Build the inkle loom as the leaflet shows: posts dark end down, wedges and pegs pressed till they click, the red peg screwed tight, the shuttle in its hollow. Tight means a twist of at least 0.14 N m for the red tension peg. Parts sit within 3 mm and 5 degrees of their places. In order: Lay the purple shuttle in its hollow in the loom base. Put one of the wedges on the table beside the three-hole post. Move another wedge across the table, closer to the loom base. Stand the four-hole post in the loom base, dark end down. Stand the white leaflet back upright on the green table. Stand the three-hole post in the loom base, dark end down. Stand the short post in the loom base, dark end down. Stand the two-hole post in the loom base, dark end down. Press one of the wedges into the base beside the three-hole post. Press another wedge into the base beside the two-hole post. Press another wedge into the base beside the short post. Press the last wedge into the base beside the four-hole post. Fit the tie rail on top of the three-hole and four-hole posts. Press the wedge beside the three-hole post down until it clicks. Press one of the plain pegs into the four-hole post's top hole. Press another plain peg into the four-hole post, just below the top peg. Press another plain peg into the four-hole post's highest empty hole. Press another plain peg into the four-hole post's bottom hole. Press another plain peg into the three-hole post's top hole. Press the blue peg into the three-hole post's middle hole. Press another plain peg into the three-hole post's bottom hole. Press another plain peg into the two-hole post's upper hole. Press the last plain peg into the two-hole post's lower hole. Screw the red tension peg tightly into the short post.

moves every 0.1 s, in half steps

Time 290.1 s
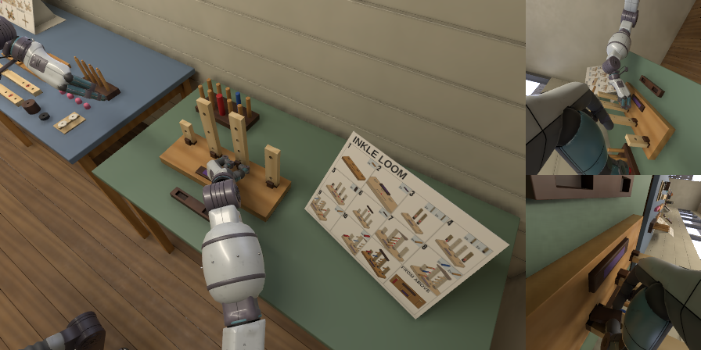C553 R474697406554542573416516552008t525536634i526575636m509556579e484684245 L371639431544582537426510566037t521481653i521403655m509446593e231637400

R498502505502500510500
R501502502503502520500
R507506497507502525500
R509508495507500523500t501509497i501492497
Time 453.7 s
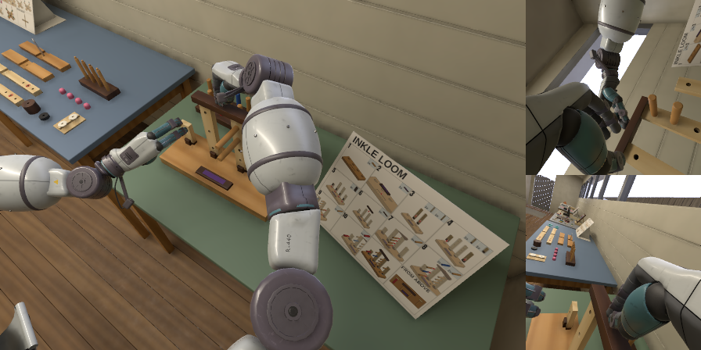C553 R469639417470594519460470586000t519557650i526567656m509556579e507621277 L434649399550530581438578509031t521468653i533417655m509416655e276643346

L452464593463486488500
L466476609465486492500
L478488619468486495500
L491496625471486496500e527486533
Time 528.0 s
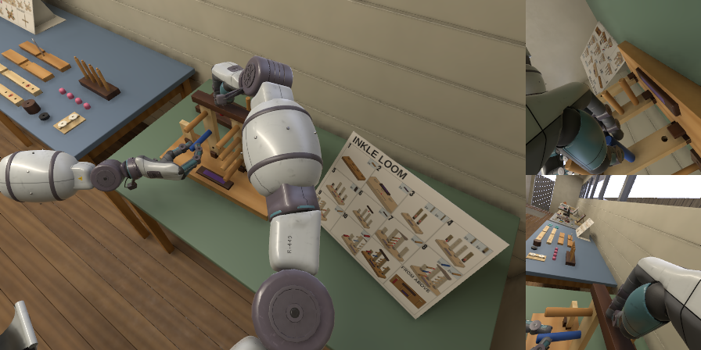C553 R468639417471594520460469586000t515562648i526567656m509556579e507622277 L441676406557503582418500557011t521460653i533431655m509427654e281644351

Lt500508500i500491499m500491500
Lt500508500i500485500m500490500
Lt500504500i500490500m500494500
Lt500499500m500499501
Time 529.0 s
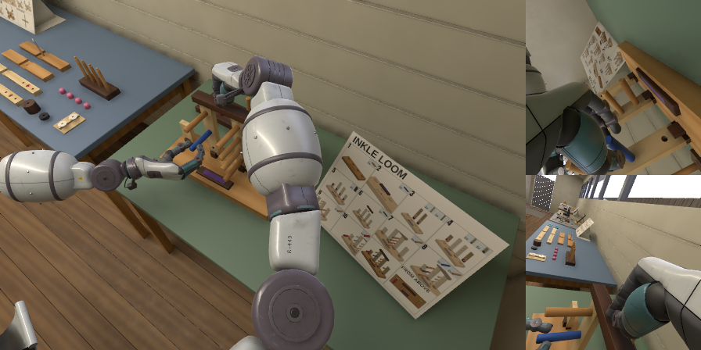C553 R468639417471594520460469586000t515562648i526567656m509556579e507621277 L440676405557503582418500557027t521466653i533418654m509418654e281644351

L473478461496498491500
L476448460494496483500
L484418470493494475500
L494402485491490471500e482506481
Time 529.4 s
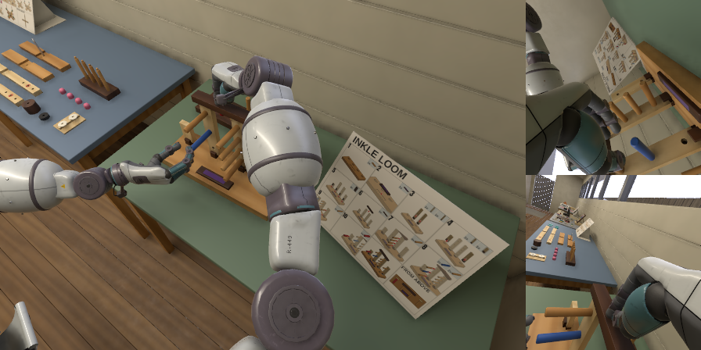C553 R468639417471594520460469586000t515562648i526566656m509556579e507622277 L435669397555501583417508555030t521467653i533417654m509417654e274645343

L506394511490484474500e504498505
R501542515 L517396534490480478500e521482528
L528406558490474485500e545470551
L534418575488468492500
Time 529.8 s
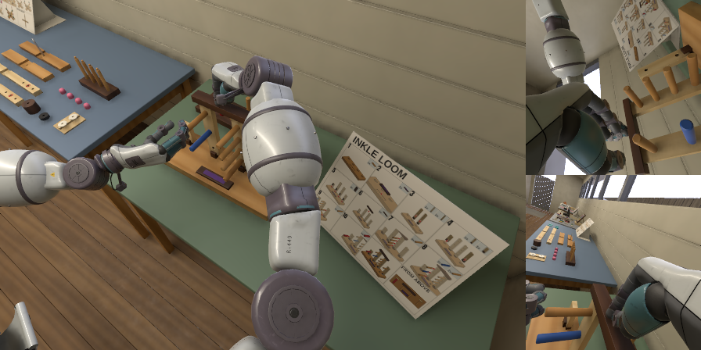C553 R468639417471594520460469586000t515562648i526566656m509556579e507622277 L436644401543499590413527542030t521467653i533417654m509416654e277642347

L538428590487464499500
L541438598484464502500
L543446603482464504500
L542454606481464505500
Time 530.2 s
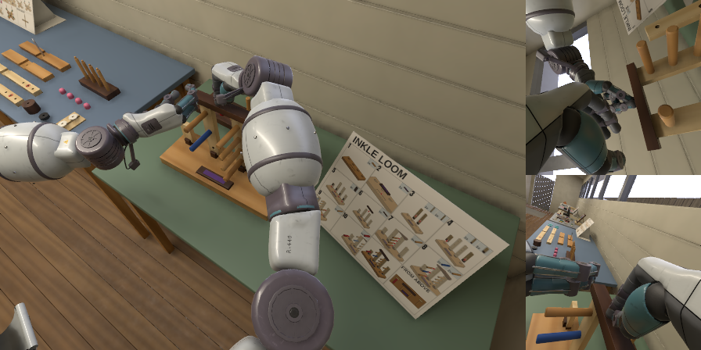C553 R468639417471594520460469586000t515562648i526566656m509556579e507621277 L443630418520508598406530517030t521467653i533417654m509416654e293636362

L537468610475466507500
L533480610471472507500
Re498514505 L526500603466478506500e572468539
L519518597463484505500
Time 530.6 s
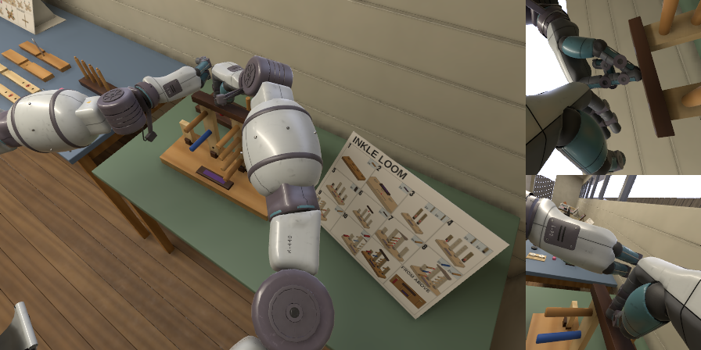C553 R468639417471594520460469586000t515562648i526566656m509556579e507621277 L448626438500527596404526493030t521467653i533417654m509416654e310631372

L514532589459490505500
L512546583458496503500
L514556576459502505500
L514566572459506505500
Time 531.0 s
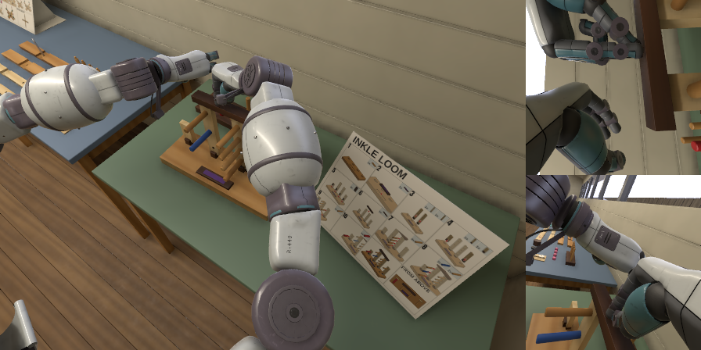C553 R468639417471594520460469586000t515562648i526566656m509556579e507621277 L450633452495552585403519483030t521467653i533417654m509416654e318627376

L519572563460510507500
L521576556460512507500
L525580550462516508500e544490514
L526582548462518508500e548490514
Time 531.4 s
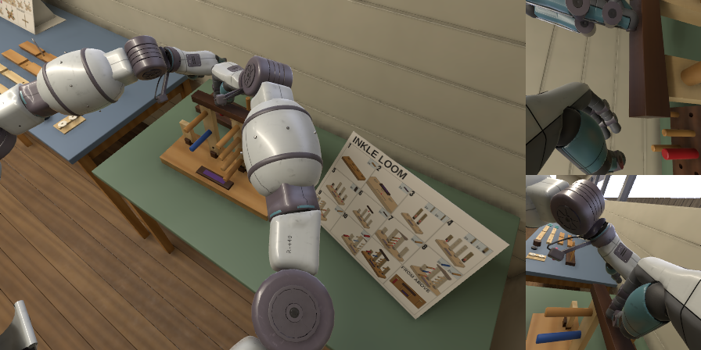C553 R468639417471594520460469586000t515562648i526566656m509556579e507621277 L454648461498572569401510487030t521467653i533417654m509416654e326626378

L527584543464520507500
L528586541464520507500
L530586540464520507500
L531584537467520508500
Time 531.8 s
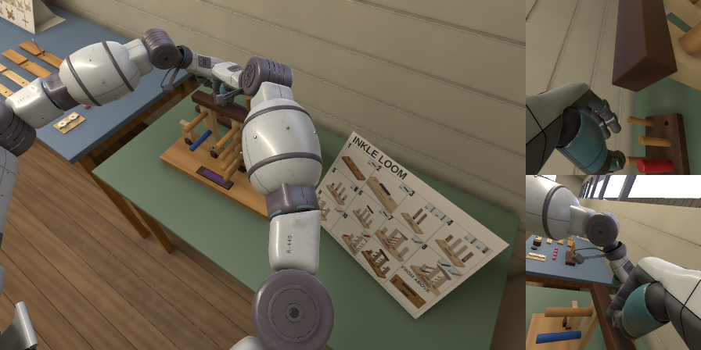C553 R468639417471594520460469586000t515562648i526566656m509556579e507621277 L459663467502587550400503499030t521467653i533417654m509416654e338626382

L527576533471518507500
L523566528476516505500e573514513
L515550524482512504500
L513538518486508503500
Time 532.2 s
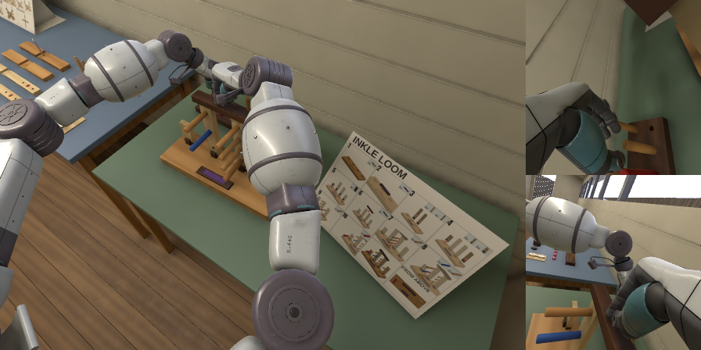C553 R468639417471594520460469586000t515562648i526566656m509556579e507621277 L463674470504594535400501509030t521467653i533417654m509416654e353629385

L507524514
hold
L501510508
hold
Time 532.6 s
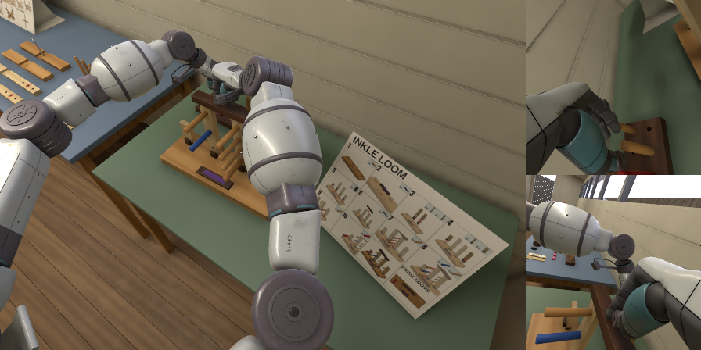C553 R468639417471594520460469586000t515562648i526566656m509556579e507621277 L464677471504595531401500512030t521467653i533417654m509416654e356630385

hold
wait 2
L502512506
hold
hold
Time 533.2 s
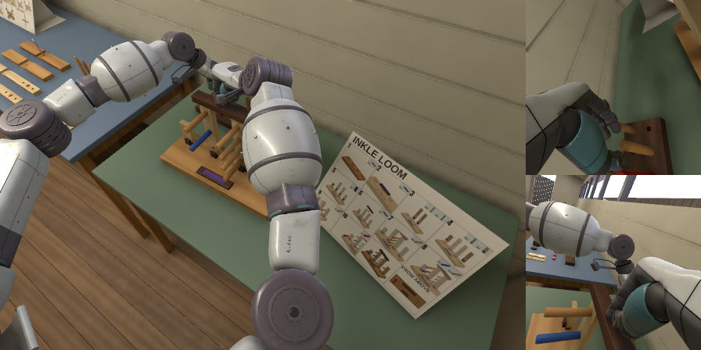C553 R468639417471593520460469586000t515562648i526566656m509556579e507621277 L464677471504595531401500512030t521467653i533417654m509416654e356630385

hold
L503516507498500501500
L503524507496500501500
L503532507
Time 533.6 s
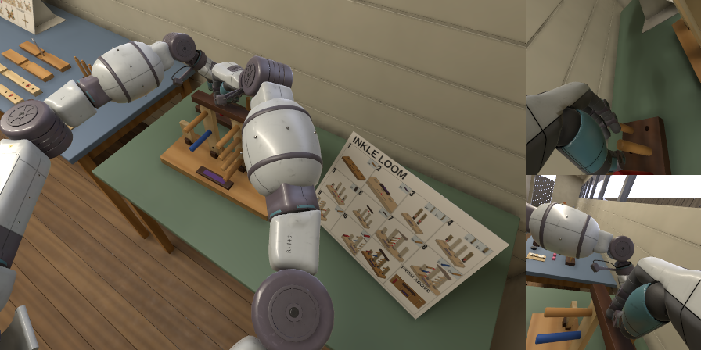C553 R468639417471594520460469586000t515562648i526566656m509556579e507621277 L464679471503595530401500511030t521467653i533417654m509416654e356631385

L503536507497500503500
L502536506
L502534506
L503528507498500501500
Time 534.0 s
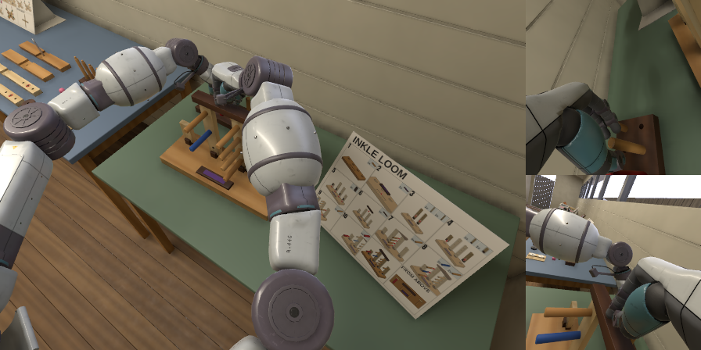C553 R468639417471593520460469586000t515562648i526566656m509556579e507621277 L464684471502596529401499511030t521467653i533417654m509416654e357633385

L501522508
L503516507
hold
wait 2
Lt500495500i500503500m500503500
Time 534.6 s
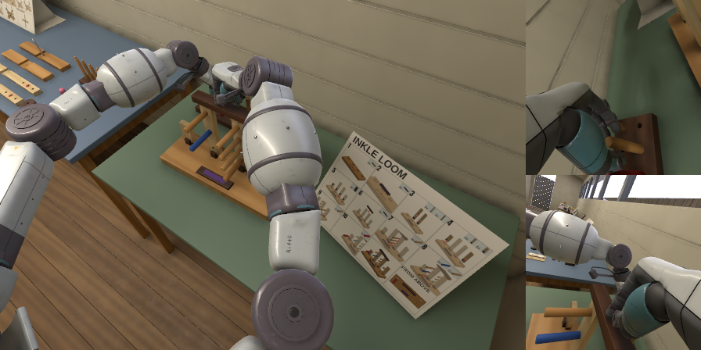C553 R468639417471593520460469586000t515562648i526566656m509556579e507621277 L464685471502596529401499511030t521467653i533417654m509416654e357634385

Lt500494500i500504500m500505500
Lt500494500i500504500
Lt500495500i500504500m500505500
Lt500495500i500504500m500505500
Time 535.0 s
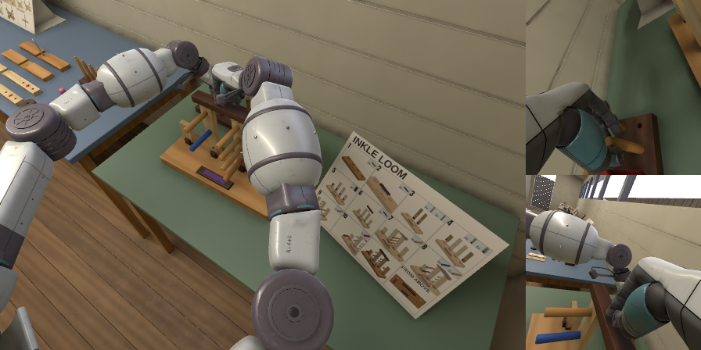C553 R468639417471593520460469586000t515562648i526566656m509556579e507621277 L464685471502596529401499511019t521461653i533422654m509422654e357634385

Lt500495500i500504500m500505500
Lt500495500i500504500m500505500
Lt500500499i500504500m500501500
Lt500500499i500505500
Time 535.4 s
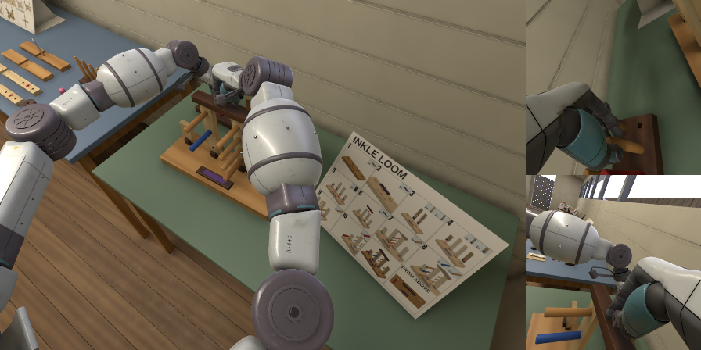C553 R468639417471593520460469586000t515562648i526566656m509556579e507621277 L464685471502596529401499511011t522457654i533426655m509425655e357634385

Li500505500m500499499
Li500503500
Lt501493498i500501499m500504499
Lt501486496i499504498m499507498
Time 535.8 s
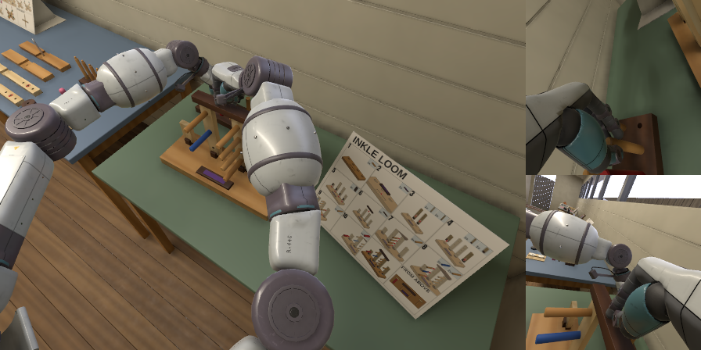C553 R468639417471593520460469586000t515562648i526566656m509556579e507621277 L464685471502596529401499511011t521458653i534429655m509425654e357634385

L502506506t501488497
L502490506
L500468504500500500500e496478500
L486444497506500500500t500490497m500507497e464468494
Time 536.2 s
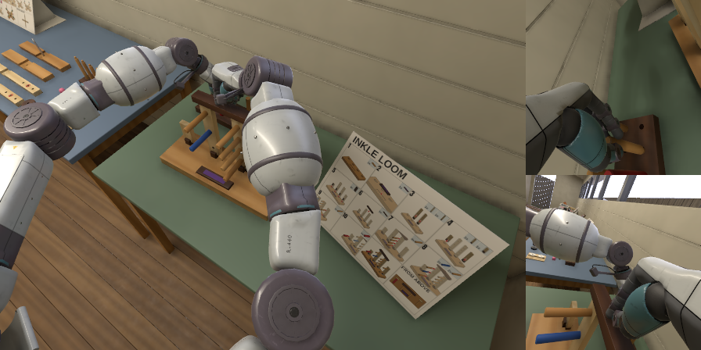C553 R468639417471593520460469586000t515562648i526566656m509556579e507621277 L464682471502596529401499512007t522456653i533430654m508426654e357632385

L468430484515500501500i499505498e433464493
L448428470522498500500
L436430460528498500500t500489496
L426436457532500501500t501487496m500508497
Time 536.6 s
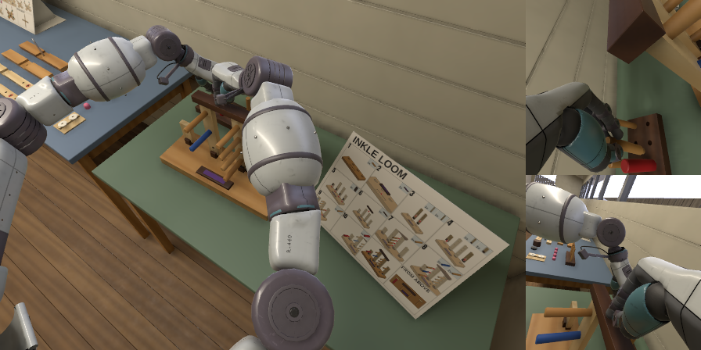C553 R468639417471593520460469586000t515562648i526566656m509556579e507621277 L454666465501590543401497510007t522456653i533431654m509426654e339626382

L423438459533502503500t501485495i499505498m500509496
L424452473533508507500i499506498
L427468493530514512500
R502542512 L437492521525522516500
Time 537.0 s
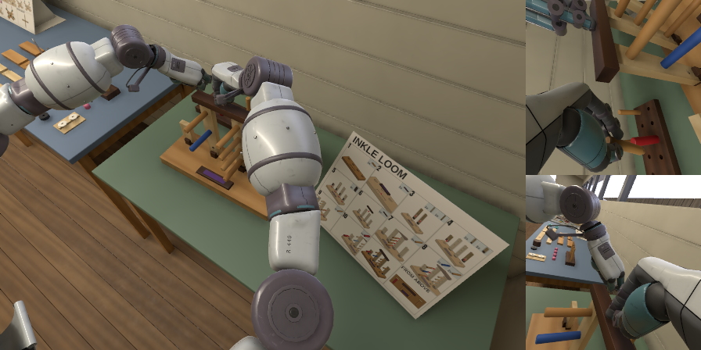C553 R468639417471593520460469586000t515562648i526566656m509556579e507621277 L439654458501577563401490514006t522455652i534431654m509426654e318628376

L450512542518528519500
L465532560511532524500e506496500
L474540567507532525500t500487496i499505499e528492511
L483542568505532526500t501485495i499505498m499510496e540490515
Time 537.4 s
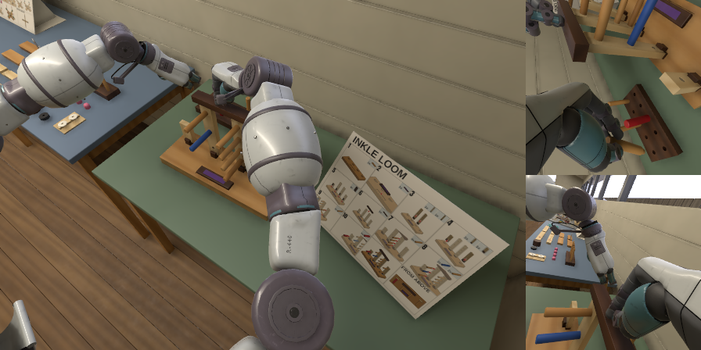C553 R468639417471593520460469586000t515562648i526566656m509556579e507621276 L431655466504571570407476530006t522455652i534431654m509426654e317627375

L487544562504530526500
L491538555505528526500
L492536541504528528500
L494528524506526532500
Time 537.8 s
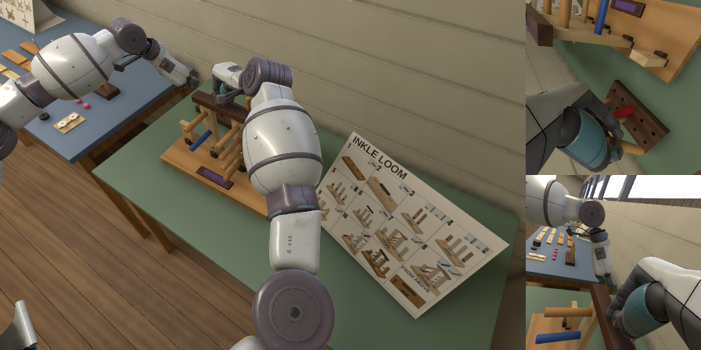C553 R468639417471593520460469586000t515562648i526566656m509556579e507621277 L427662477508569572423458549006t522455652i534431653m509426654e326627379

L498520507506522534500
L502512489509520535500
L503506473511518534500
L504500458511516534500
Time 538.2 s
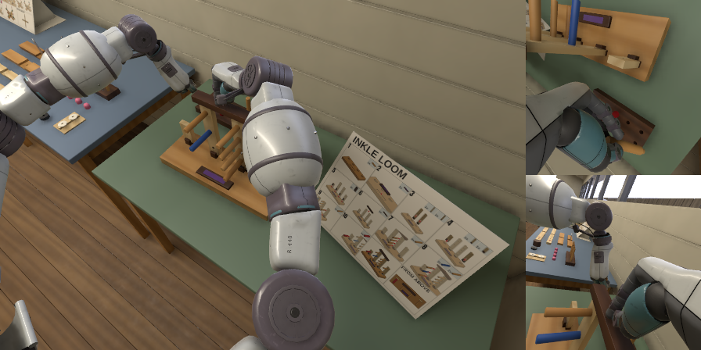C553 R468639417471593520460469586000t515562648i526566656m509556579e507621277 L426663475504566575444439556006t522455652i534431653m509426654e330625380

L504498449511516536500e496480495
L501498446513516536500e492482495
L497498446515518533500
L491502448514520531500
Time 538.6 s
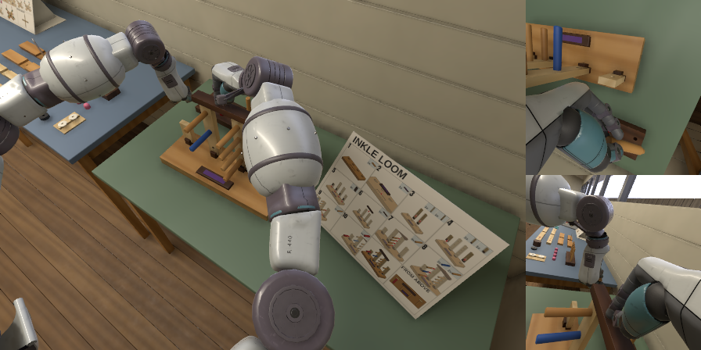C553 R468639417470593520460469586000t515562648i526566656m509556579e507622277 L426661463499558581467423554006t522455652i534431653m509426654e328622379

R500542513 L490502450514520531500
L490504450514520531500
L489504449514522531500
L485504450515524529500
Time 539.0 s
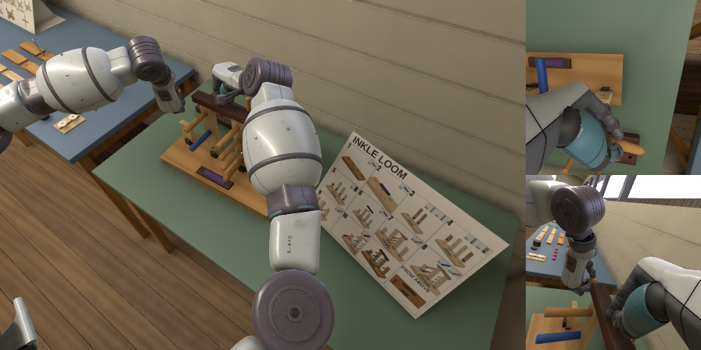C553 R468639417471593520460469586000t515562648i526566656m509556579e507622277 L423660452501549587492413549006t522455652i534431653m509426654e324623377

L484504452515524529500t500485495
L484504452515524529500
L485506454515524529500
L485510454515524529500e475504490
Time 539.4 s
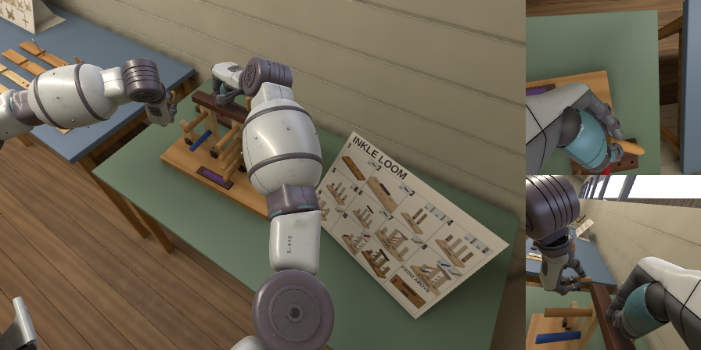C553 R468639417471593520460469586000t515562648i526566656m509556579e507622277 L420659441509540591517409538006t522455652i534431653m509426654e319624376

L487512454514524527500e479502491
L491516454514524527500
L493520453514526527500t499488496i499503499m500509496
L498524454514526527500t499490497i499502500
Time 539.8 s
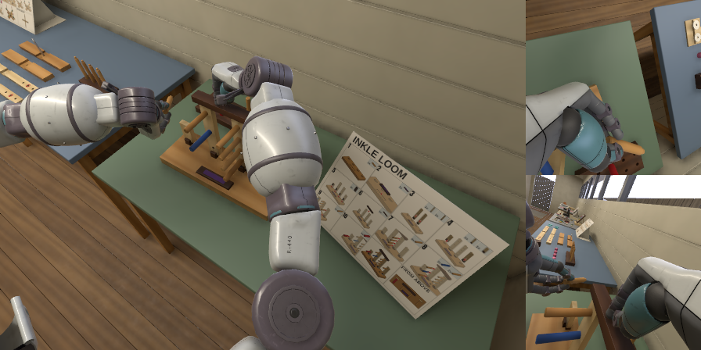C553 R468639417471593520460469586000t515562648i526566656m509556579e507622277 L418660431519532593540411523006t522455652i534431653m509426654e314626374

L498528454514526527500t499488496i499503499
L504534454514526527500t499486496i499504499m499510496
L508540454514528525500t499490497i499502499m500508496
L513548455514528525500
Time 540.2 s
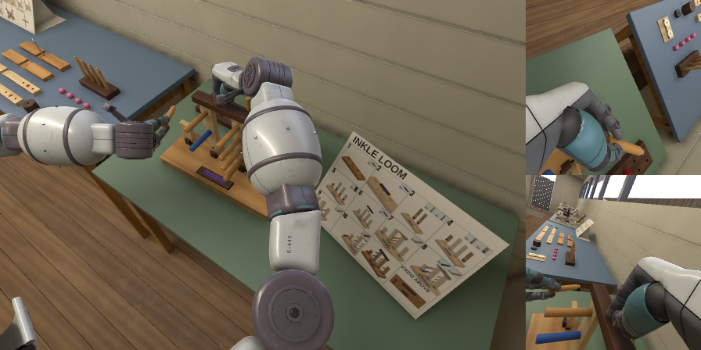C553 R468639417471593520460469586000t515562648i526566656m509556579e507622277 L418664420531527591558418504006t522455653i533431654m509426654e311629373

L515554456513530523500t499488496m500509496
L524560455513530523500t499490497m499508497
L528566455511530524500t499488496m499509496
L533572456511530524500t499490497m499508497e524504512
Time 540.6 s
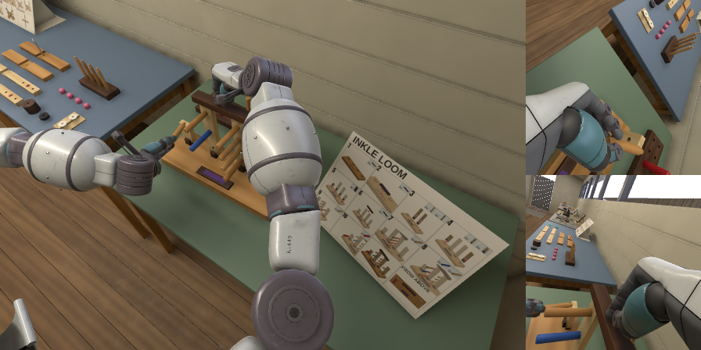C553 R468639417471593520460469586000t515562648i526566656m509556579e507622277 L423675409545525586569429484007t521456653i533431654m509426654e312631373

L535576457511532524500t499488496i500503499m500509496e526500514
L535574457510532522500t499487496i499504499m500510496
L536574459508530522500t500485495m500511495
L534566470507526519500
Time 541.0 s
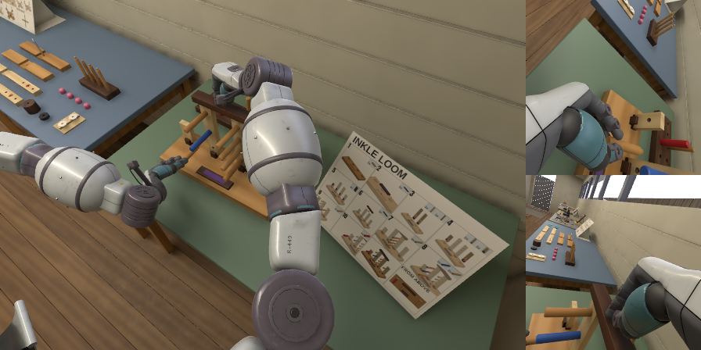C553 R468639417471593520460469586000t515562648i526566656m509556579e507621277 L430688399559527576574443463006t521456653i533431654m509426654e318632376

L535554485506522515500
L528534507504514509500
L523518521
L515508522t499487496m499510496
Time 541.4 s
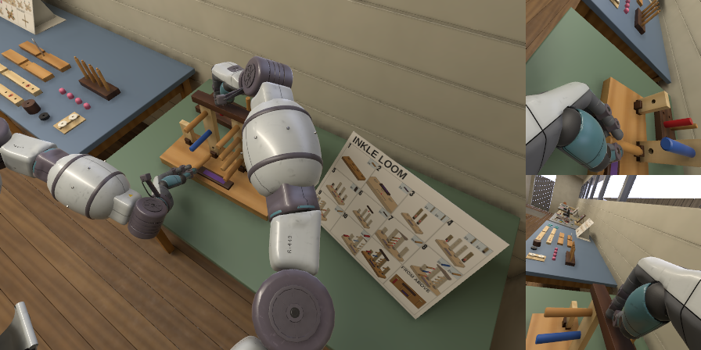C553 R468639417471593520460469586000t515562648i526566656m509556579e507621277 L435695397564529571573450454006t521455653i533431654m509426654e324633378

L507506514t499490497i500501499m499508496
hold
hold
Lm500508497
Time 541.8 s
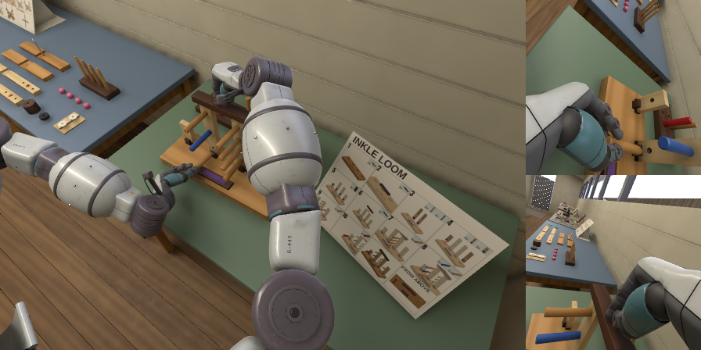C553 R468639417471593520460469586000t515562648i526566656m509556579e507621277 L436695398564529571573450454007t521456653i533431654m508426654e324633378

hold
hold
L502504506
hold
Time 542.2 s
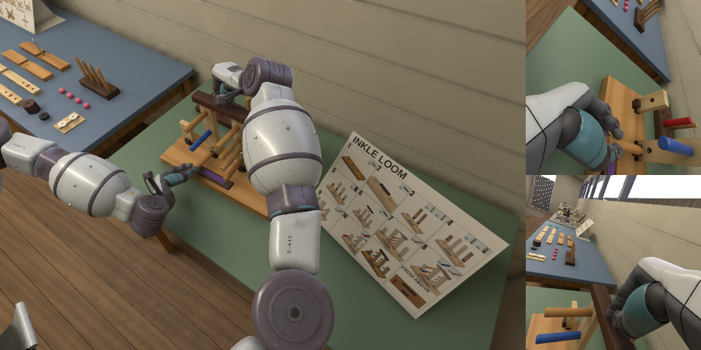C553 R468639417471593520460469586000t515562648i526566656m509556579e507621277 L436695398564529571573450454007t521456653i533431654m509426654e324633378

hold
hold
L504506509500500500500
L507506512502498499500
L508506516504496499500
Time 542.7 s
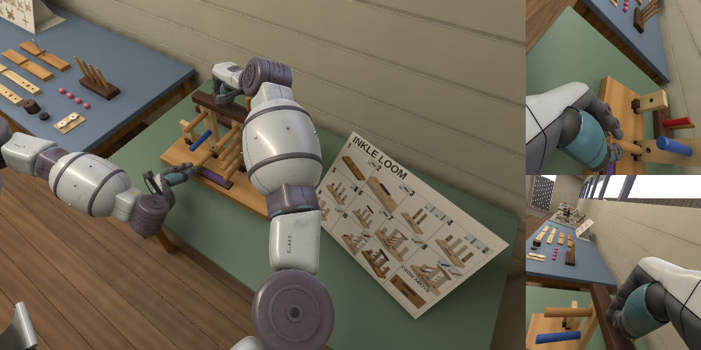C553 R468639417471593520460469586000t515562648i526566656m509556579e507621277 L436694399564528571573450454007t521456653i533431654m509426654e324633378

L510506515504494499500
L507506514503494501500
L507506512
L505506513
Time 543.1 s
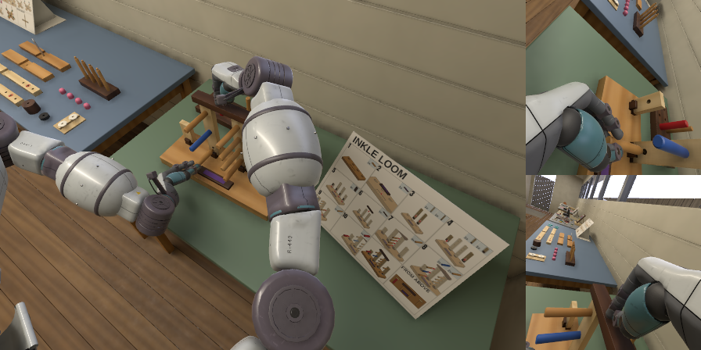C553 R468639417471593520460469586000t515562648i526566656m509556579e507621277 L437694400562526574575451455007t521456653i533431654m509426654e328633380

L505506513
L504506511
L506508511
L506508511
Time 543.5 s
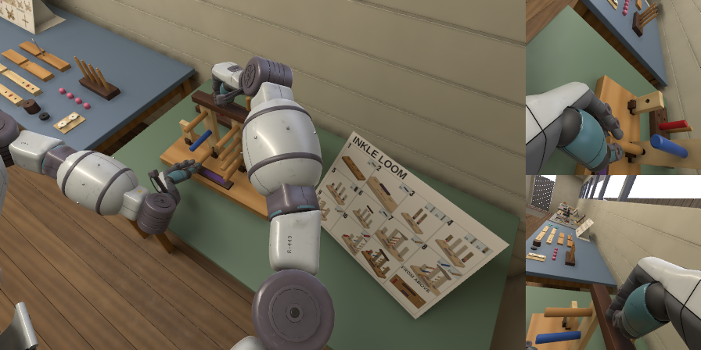C553 R468639417471593520460469586000t515562648i526566656m509556579e507621277 L438694401562526574575451455007t521456653i533431653m509426654e328633380

L505508513t499489497m500509496
L506508515t499487496i499502500m500510496
L503508507t499486495i499503499
Lt500485495m499511496
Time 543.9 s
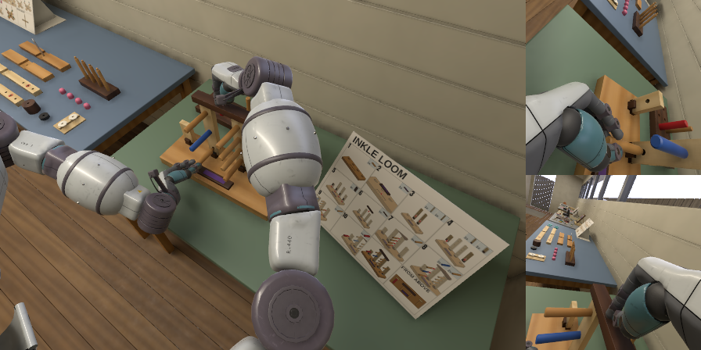C553 R468639417471593520460469586000t514562648i526566655m509556579e507621277 L438694402562526574575451455007t521456653i533431654m509426654e328633380

Lm499511495
L503506507
hold
hold
L500508504
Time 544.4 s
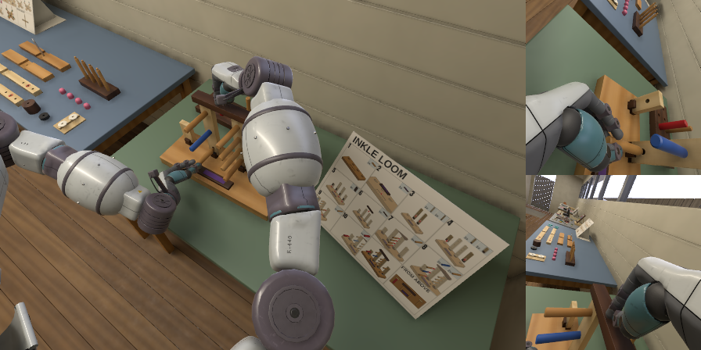C553 R468639417471593520460469586000t514562648i526566655m509556579e507621277 L438694402562526574575451455006t521455653i533431653m509426654e328633380

L498508501
Lt499488496i500502500m499510496
Lt499490497i500501500m499509496
hold
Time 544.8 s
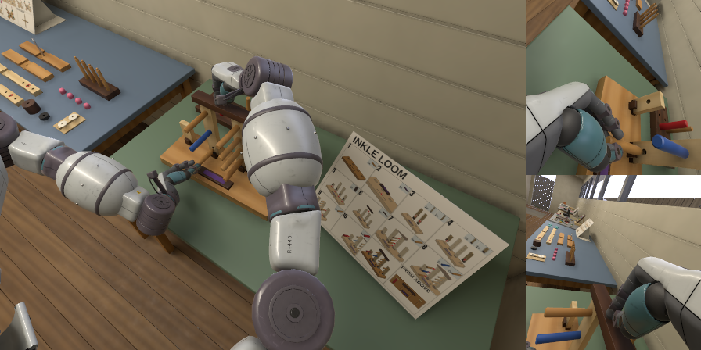C553 R468639417471593520460469586000t514562648i526566655m509556579e507621277 L437694401562526574575451455007t521455653i533431654m509426654e328633380

hold
L502506506499498498500
L501508504503496497500
L501508504503496497500
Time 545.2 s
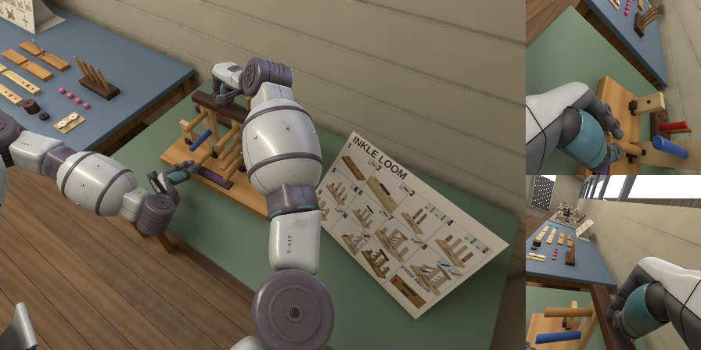C553 R468639417471593520460469586000t514562648i526566655m509556579e507621277 L437694401561525575575450456007t521456653i533431654m508426654e329633380

L503508507
L504506511
L505508513
L506508511
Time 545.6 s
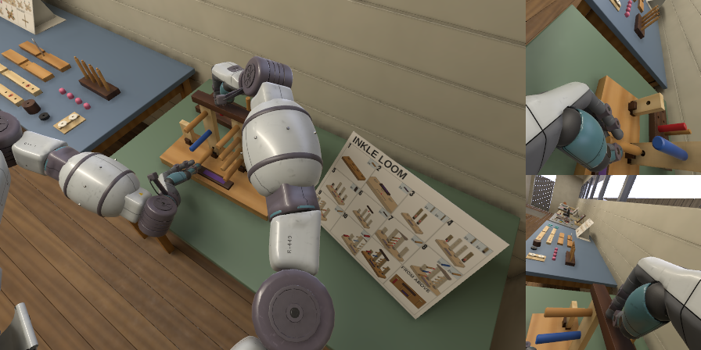C553 R468639417471593520460469586000t514562648i526566655m509556579e507621277 L438694401561524576575450456007t521456653i533431654m508426654e330633380

L506506511
L506506511
L505506513
L506508515t499487496i499502499m500509496
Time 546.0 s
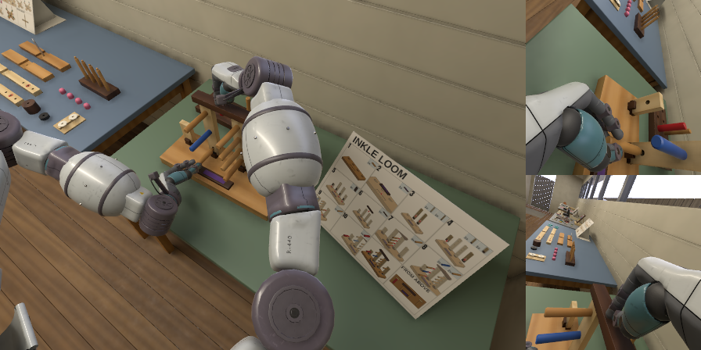C553 R468639417471593520460469586000t514562648i526566655m509556579e507621277 L438694402561524576575450456007t521456653i533431654m508427654e330633380

L503508507t500486495i499503499m500510496
Lt500485495
hold
L503506507m500511495
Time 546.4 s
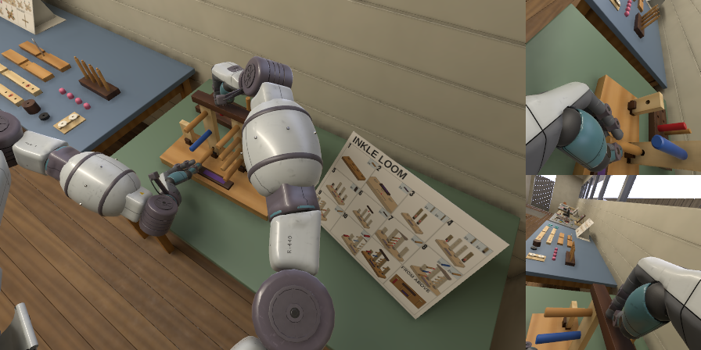C553 R468639417471593520460469586000t514562648i526566655m509556579e507621277 L438694401561524576575450456006t521455653i533431654m509426654e330633380

hold
hold
L500508504
L498508501
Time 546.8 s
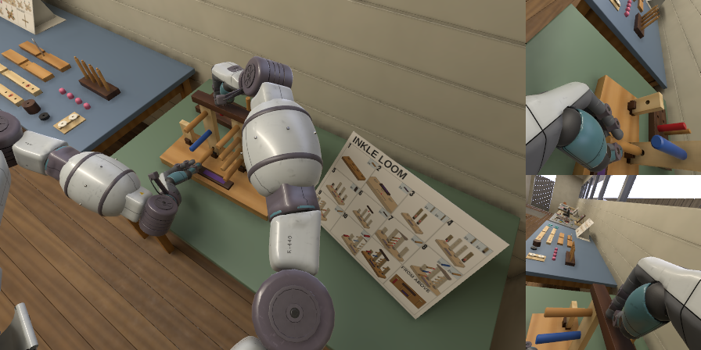C553 R468639417471593520460469586000t514562648i526566655m509556579e507621277 L438694401561524576575450456006t521455653i533431654m509426654e330633380

L498508501t499488496i500502499m499510496
Lt499490497i500501500m499508497
hold
hold
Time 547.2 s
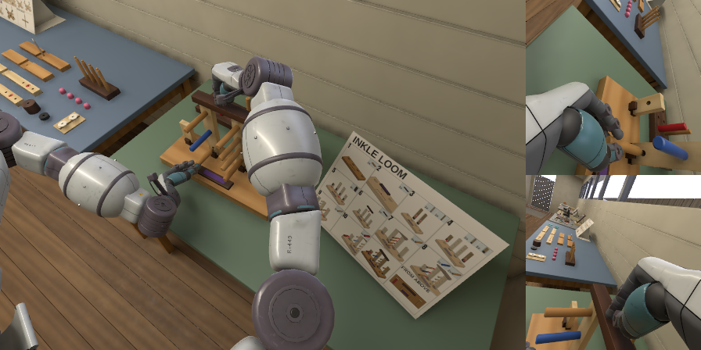C553 R468639417471593520460469586000t514562648i526566655m509556579e507621277 L437694401561524576575450456007t521455653i534431654m509426654e329633380

L502508506500500500500
L500508506504502499500
L500508504505504496500
L498508505507504495500
